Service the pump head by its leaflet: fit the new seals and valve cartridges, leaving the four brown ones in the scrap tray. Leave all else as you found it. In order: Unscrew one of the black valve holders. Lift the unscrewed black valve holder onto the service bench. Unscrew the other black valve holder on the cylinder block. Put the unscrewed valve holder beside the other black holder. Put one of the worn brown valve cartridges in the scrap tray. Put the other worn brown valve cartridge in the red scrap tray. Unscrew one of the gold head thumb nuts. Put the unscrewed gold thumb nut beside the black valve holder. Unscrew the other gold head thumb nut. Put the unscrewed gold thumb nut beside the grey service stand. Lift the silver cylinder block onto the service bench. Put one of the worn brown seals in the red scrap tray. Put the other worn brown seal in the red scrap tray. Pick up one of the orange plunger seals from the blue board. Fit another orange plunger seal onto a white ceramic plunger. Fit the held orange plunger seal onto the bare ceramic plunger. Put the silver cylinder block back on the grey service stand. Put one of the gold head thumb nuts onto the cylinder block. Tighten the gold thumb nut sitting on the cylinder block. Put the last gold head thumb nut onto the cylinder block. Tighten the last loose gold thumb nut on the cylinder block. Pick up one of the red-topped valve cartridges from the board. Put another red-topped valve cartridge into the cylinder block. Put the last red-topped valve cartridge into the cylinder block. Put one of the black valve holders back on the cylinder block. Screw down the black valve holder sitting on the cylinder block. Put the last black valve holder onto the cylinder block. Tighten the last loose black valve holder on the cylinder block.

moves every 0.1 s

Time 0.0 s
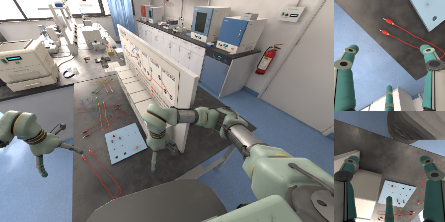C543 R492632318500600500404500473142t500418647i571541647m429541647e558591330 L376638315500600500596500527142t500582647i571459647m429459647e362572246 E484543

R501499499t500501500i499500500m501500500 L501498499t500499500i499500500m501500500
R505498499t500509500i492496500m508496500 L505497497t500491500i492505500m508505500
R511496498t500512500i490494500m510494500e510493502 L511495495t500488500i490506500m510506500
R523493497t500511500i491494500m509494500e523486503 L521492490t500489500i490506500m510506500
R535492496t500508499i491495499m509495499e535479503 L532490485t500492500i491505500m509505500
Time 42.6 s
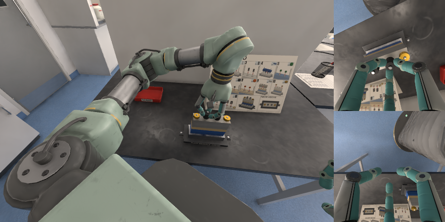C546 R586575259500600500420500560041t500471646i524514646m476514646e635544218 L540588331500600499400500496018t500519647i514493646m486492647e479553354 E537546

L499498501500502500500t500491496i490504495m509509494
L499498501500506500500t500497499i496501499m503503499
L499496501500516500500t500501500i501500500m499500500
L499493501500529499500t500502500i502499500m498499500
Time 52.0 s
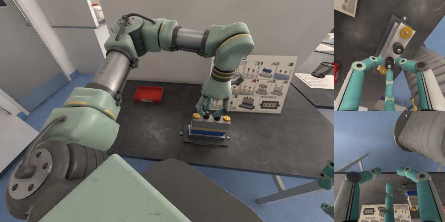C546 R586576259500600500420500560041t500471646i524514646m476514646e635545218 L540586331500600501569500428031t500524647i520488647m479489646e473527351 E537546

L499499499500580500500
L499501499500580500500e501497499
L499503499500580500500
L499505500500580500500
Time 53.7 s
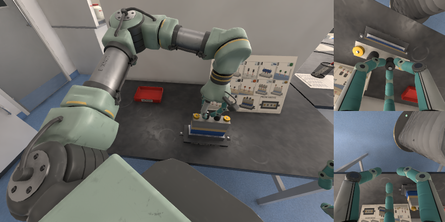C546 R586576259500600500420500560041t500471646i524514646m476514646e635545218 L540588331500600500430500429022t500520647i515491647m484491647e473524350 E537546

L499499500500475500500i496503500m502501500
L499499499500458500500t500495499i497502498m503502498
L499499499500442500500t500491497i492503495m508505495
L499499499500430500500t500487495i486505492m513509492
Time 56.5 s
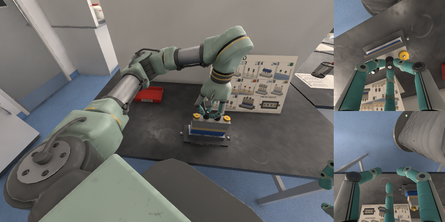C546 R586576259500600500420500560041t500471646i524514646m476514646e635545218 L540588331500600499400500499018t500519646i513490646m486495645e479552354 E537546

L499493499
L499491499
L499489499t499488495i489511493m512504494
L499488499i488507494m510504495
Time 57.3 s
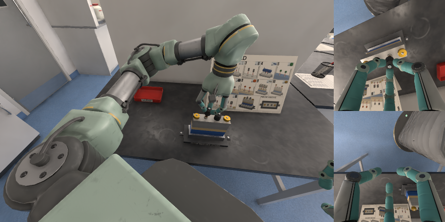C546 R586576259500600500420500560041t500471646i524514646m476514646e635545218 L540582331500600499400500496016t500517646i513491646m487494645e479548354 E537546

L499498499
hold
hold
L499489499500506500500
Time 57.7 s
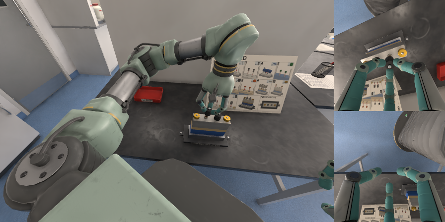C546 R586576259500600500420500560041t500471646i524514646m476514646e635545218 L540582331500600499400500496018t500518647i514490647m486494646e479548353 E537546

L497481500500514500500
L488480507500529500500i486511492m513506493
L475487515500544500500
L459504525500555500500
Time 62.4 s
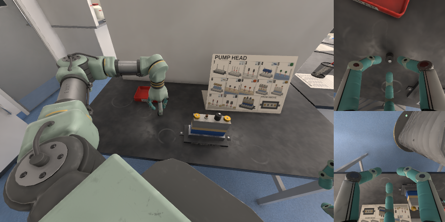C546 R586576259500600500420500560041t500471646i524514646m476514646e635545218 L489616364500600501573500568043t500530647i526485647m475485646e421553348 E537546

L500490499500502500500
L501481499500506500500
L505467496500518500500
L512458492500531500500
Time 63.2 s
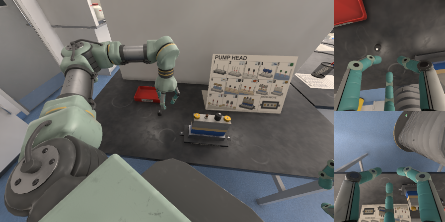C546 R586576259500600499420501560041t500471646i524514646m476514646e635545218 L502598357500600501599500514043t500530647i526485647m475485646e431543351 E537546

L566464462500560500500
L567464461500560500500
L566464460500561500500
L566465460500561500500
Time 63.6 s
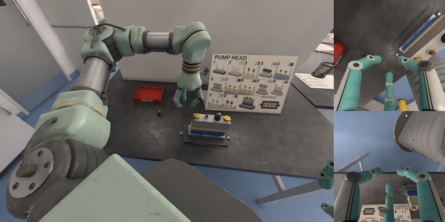C546 R586576259500600499420501560041t500471646i524514646m476514646e635545218 L523587345500600500586500449043t500530647i526486647m475485646e453532353 E537546

L566465461500561500500
L565467463500561500500
L557481467500562500500
L546498473499562499500
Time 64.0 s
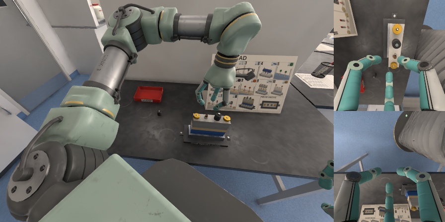C546 R586576259500600500420500560041t500471646i524514646m476514646e635545218 L544577334500600500535501406043t500530647i526486647m475485646e475522349 E537546

L529518483499553499500
L515529491499541499500
L505531497500525499500
L500526498
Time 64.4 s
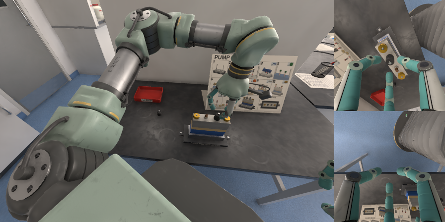C546 R586576259500600500420500560041t500471646i524514646m476514646e635545218 L551584330500600500485500401043t500530647i526486647m475485646e483524348 E537546

L499516499
L498508499
hold
L498500499500500500500
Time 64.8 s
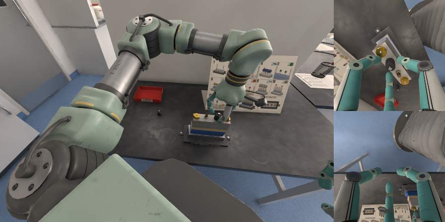C546 R586576259500600500420500560041t500471646i524514646m476514646e635545218 L552589329501600500481500402043t500530647i526486647m475485646e484527348 E537546

hold
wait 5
L497500500500498500500t500494500i495503500m504502500
L496502500500497500500
L496503500500495500500t500494500i495503500m504502500
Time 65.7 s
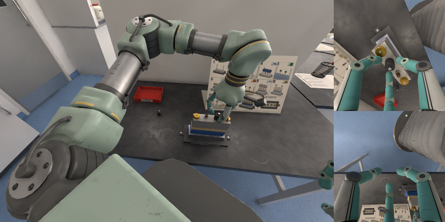C546 R586576259500600500420500560041t500471646i524514646m476514646e635545218 L551589329500600500482500402036t500525647i523487647m477487647e483527349 E537546

L497502500500492500500t500494499i494503499m504503500
L498501501500481500500t500494500i495503500m504503500
L498499500500469500500t500495500i495503500m504503500
L498499500500459500500t500495500i495502500m504502500
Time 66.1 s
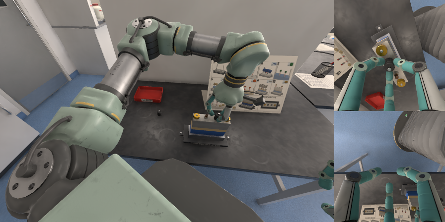C546 R586576259500600500420500560041t500471646i524514646m476514646e635545218 L551590330500600500499500400024t500519647i517490647m481490647e483528349 E537546

L498499500500455500500t500501500i495503500m504502500
L498499500500454500500i499500499m504502500
L498499500500453500500t500501499m504502500
L498499499500453500500m502501500e501512503
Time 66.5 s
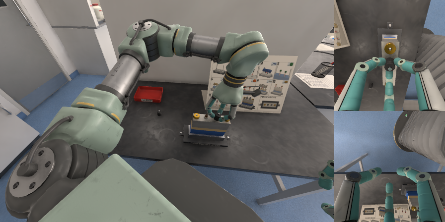C546 R586576259500600500420500560041t500471646i524514646m476514646e635545218 L550590330500600500548500412021t500520647i516491647m485491647e483530350 E537546

L499499499501455500500t500494498i492504497m505503497
L499499499501468500500t500490497i487507495m509506495
L499499499500482500500t500489496i486507494m509506494
hold
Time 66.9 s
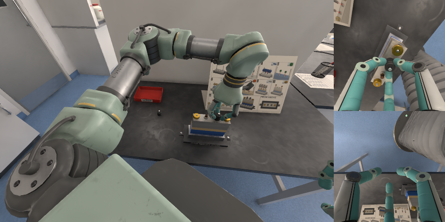C546 R586576259500600500420500560041t500471646i524514646m476514646e635545218 L550590330500600500578500438018t500519647i515493647m487491646e483533350 E537546

Li486505493m509508494
Lt500490495i484506492m510509493
Lt500488495i482506492m511510493
L499498500500492500500i482507491m512511492
L499498500500478500500
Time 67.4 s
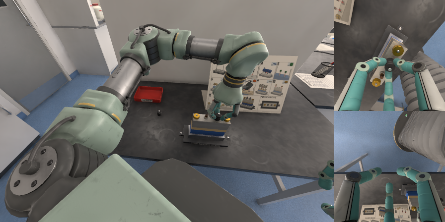C546 R586576259500600500420500560041t500471646i524514646m476514646e635545218 L550590329500600500579500439018t500518646i515493647m488491646e483533350 E537546

L499499500500459500500i482506491
L499499500500442500500
L499498499500431500500t500488494i481504491m510513492
L499498500501424500500i481502491m508515493
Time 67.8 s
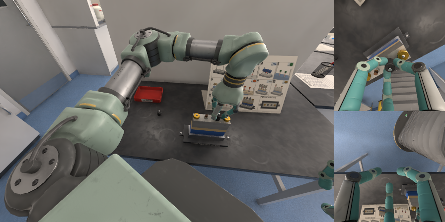C546 R586576259500600500420500560041t500471646i524514646m476514646e635545218 L550590330500600500598500480017t500518647i515496646m490488645e483536351 E537546

L498498499500422500500i481500492m506518493e504517502
L498497498500421500500i483496493m504521493
L499497497500421500500i484494494m503523493
L500497496500421500500t500489495i486491495
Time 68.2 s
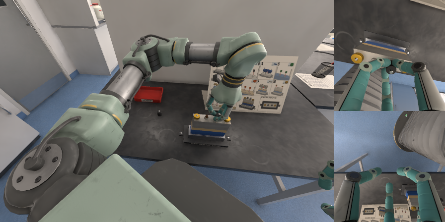C546 R586576259500600499420501560041t500471646i524514646m476514646e635545218 L550591330500600500572500569012t500516645i509499644m494485645e484541351 E537546

L503497496501421500500
L504497497501421500500t500488494i490497496e510521499
L506497499501421500500t501487493i492508494e509521499
L506497501501421499500t501488494i493506496m497521496e508521499
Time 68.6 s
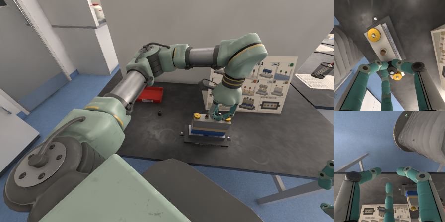C546 R586576259500600500420501560041t500471646i524514646m476514646e636545218 L549591329499600500494500600008t500515645i506494644m501488641e486548352 E537546

L506497502501421499500t501488495i492506495m492518499e509518498
L506497504501421499500t500491496i490505494m498511498e509518498
L505498505501421499500
L505499506501422499500e506513498
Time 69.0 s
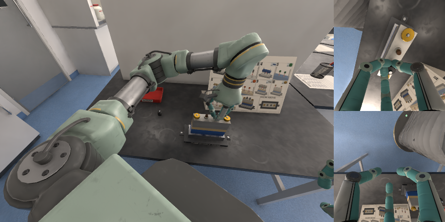C546 R586576260500600500420500560041t500471646i524514646m476514646e635545219 L550590329499600499420500559008t500513645i509502643m508490637e488554352 E537546

L504499505501434499500t500491496i487499495m492510503
L503498505501456499500
Lm490509504
Lt500490496i486497496m490509504
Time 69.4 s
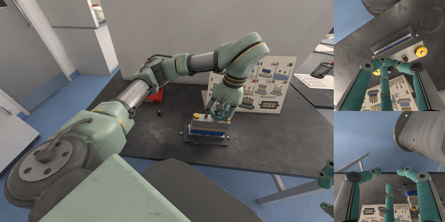C546 R586576260500600500420500560041t500471646i524514646m476514646e635545219 L550590329499600499400499506009t500513645i510506642m511492636e489556352 E537546

hold
Lm491509504
Li488501495m493504503
Lt500494497i493498497m490502505
Lt500505499i504492501m480496508
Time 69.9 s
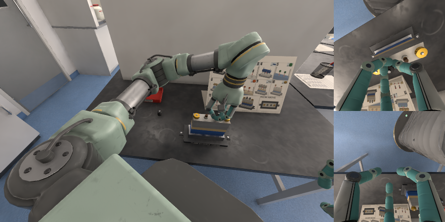C546 R586576260500600500420500560041t500471646i524514646m476514646e635545219 L550590329499600499400499504010t500513646i510506643m511492635e489556352 E537546

Lt500512501i514486504m471491511
Lt500513501i515485504m467490512
Lm460488513
Li503490501m455486514
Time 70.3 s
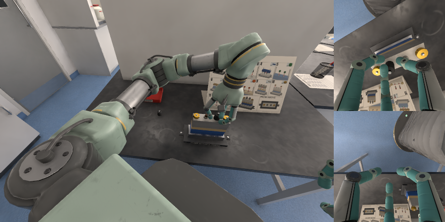C546 R586576260500600500420500560041t500471646i524514646m476514646e635545219 L550590329499600498400499504026t500526647i524492646m507491634e489557352 E537546

Lt500501500m450485514
Lm445484514
Lm440483513
Lm437483512
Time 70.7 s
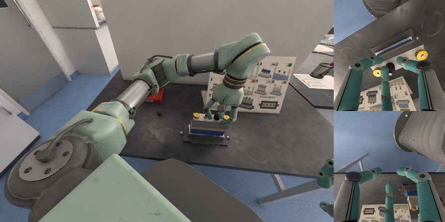C546 R586576260500600500420500560041t500471646i524514646m476514646e635545220 L550590328499600498400499505026t500527647i523487647m503490635e489557353 E537546

L503495513502503499500m436483512
Re500500499 L503490514502510499500m434484511e496479501
L503489515502528498500m433484511e493469502
L503489515502547497500m433485509e491466502
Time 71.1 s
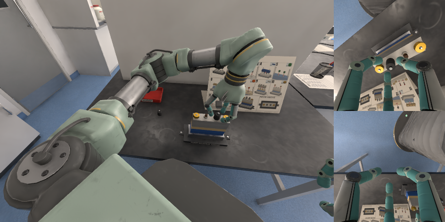C546 R586576260500600500420500560041t500471646i524514646m476514646e635545220 L551588331499600500402500522051t500527647i523487647m458479650e488552352 E537546

L498495507500562500500m468501501
L497495497500569500500m522508499
L498495494500572500500m535510499
L499495495500572500500m531507498
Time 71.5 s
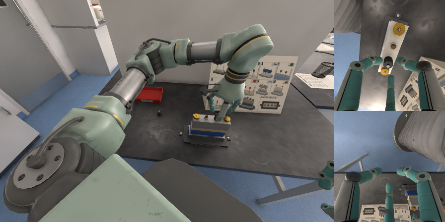C546 R586576259500600500420500560041t500471646i524514646m476514646e635545218 L550587329499600500444500583044t500527647i523487647m466484648e486544351 E537546

L499497499500572500500
L499498501500572500500
L499498502500572500500
L499497500499572499500
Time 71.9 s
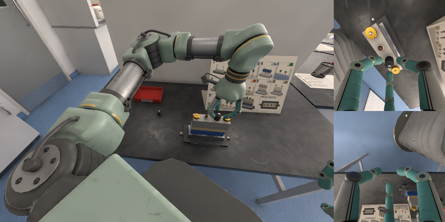C546 R586576259500600500420500560041t500471646i524514646m476514646e635545218 L550586330499600500521500598038t500527647i523487647m476487647e484537351 E537546

L499497499499572499500m501500500
L499497499500572500500
L499497499500572500500e501489497
L499497500500572500500
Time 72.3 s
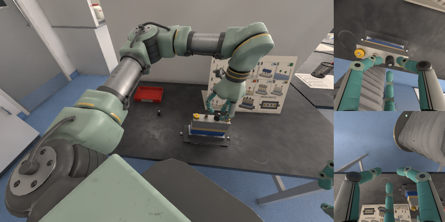C546 R586576259500600500420500560041t500471646i524514646m476514646e635545218 L550586330499600500585500553037t500527647i523487647m477487647e483532350 E537546

L499497500500572500500
L499498500500572499500
L499497499500572499500
L498497499500572500500
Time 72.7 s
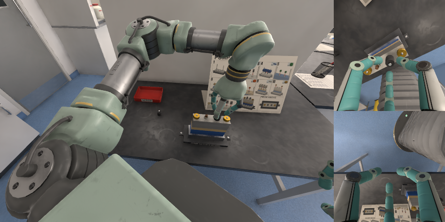C546 R586576259500600500420500560041t500471646i524514646m476514646e635545218 L551585330500600500597500476037t500527647i523487647m477487647e483529349 E537546

L498497499500572500500
L498497500500573500500
L499498500500573500500
L499498500500572500500
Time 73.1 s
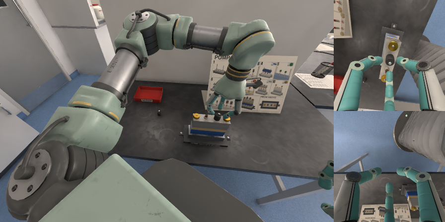C546 R586576259500600500420500560041t500471646i524514646m476514646e635545218 L550585330500600500558500419037t500527647i523487647m477487647e482525348 E537546

L499499499500570500500
L498501499500567500500
L498507499500549500500
L498512499500529500500
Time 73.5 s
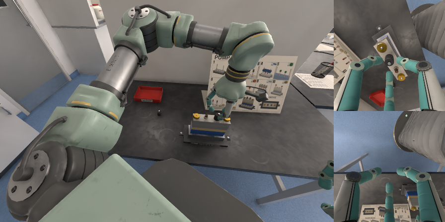C546 R586576259500600500420500560041t500471646i524514646m476514646e635545218 L550586330500600500485500401037t500527647i523487647m477487647e482522347 E537546

L498511499
hold
L499502500
hold
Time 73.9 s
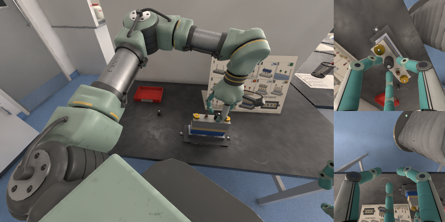C546 R586576259500600500420500560041t500471646i524514646m476514646e635545218 L550589330500600500479500402037t500527647i523487647m477487647e482524348 E537546

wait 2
L500502500500498500500t500495500i495502500m505503500
L501504500500496500500
L501505499500494500500t500495500
L500503499500492500500t500495500i496503500m505503500
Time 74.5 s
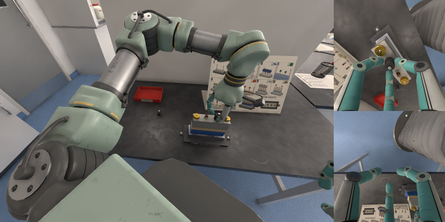C546 R586576259500600500420500560041t500471646i524514646m476514646e635545218 L551590330500600500482500402028t500522647i519489647m481489647e483525348 E537546

L499501499500481500500t500495500i496503500m505503500
L499500499500469500500t500495500i496503500m505503500
L499500500500459499500t500501500i495503500m505503500e501510503
L500500500500455499500t500497499i497501499m503502499
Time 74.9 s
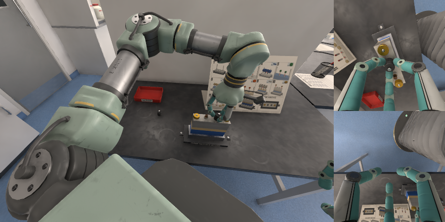C546 R586576259500600500420500560041t500471646i524514646m476514646e635545218 L551590330500600500510500400020t500519647i516492647m485491648e483526348 E537546

L499500500500454500500t500493496i491503495m508506495
L499500499500453500500t500487494i486506492m513509491
L499499499500453500500t500487494i486507492m514512491
L499498499500455500500t500489495i487505494m510512493
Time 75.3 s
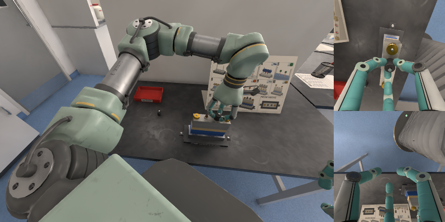C546 R586576259500600500420500560041t500471646i524514646m476514646e635545218 L551591330500600500558500418017t500518646i515494646m489488646e483529349 E537546

L500498500500467500500t500488495i485504493m509516493
Li483502493m506518493
Li485500493m506520492
Li486499494m507521492
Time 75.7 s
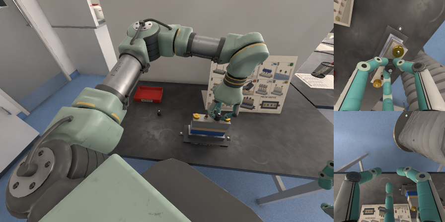C546 R586576259500600500420500560041t500471646i524514646m476514646e635545218 L551591330500600500578500438016t500518646i514497645m490487646e483530349 E537546

Lt500488494i486498494m506522491
hold
L499498498500495500500t500487494i486496494
L499498498500486500500
L499498498500479500500
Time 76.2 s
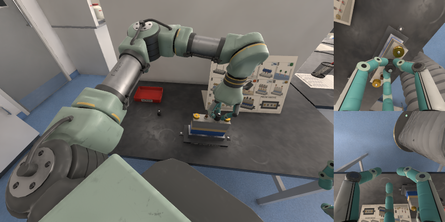C546 R586576259500600500420500560041t500471646i524514646m476514646e635545218 L551591330500600500580500440016t500518646i514496645m490486646e483530349 E537546

L498498499501474499500i485495494
L498498499501477499500
L499498499500484500500
L499498498
